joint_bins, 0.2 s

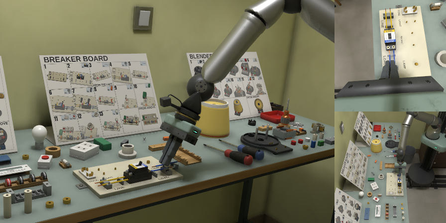R joints 27 56 30 98 -11 13 -43, 649 20 53, 34 30 -89, 65 -76 -1, 2. Torso joints 582. Camera 601 1123 500, 5 -96 -27, -99 -7 9

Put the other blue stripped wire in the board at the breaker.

126 130 127 127 128 127 128 0 128
